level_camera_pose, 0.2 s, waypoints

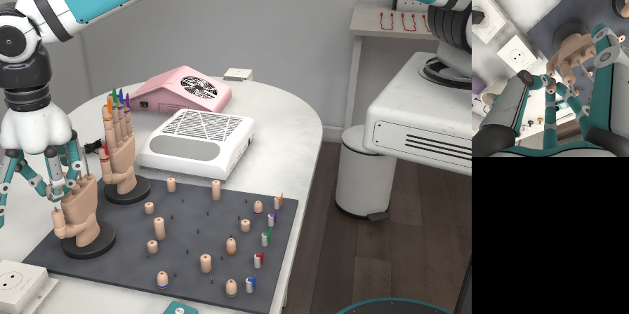R -298 428 644, 0 100 0, 97 0 -26, 10, tips 0 -12 145, 90 -29 145, 8 11 146, -7 10 146, -90 -29 145. Camera 598, 0 50 87, 100 1 0
R426607411500600500597500474010t500500500i500500500m500500500r500500500l500500500

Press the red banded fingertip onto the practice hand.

R426608411500600500597500474013t500526481m482479480r518478479
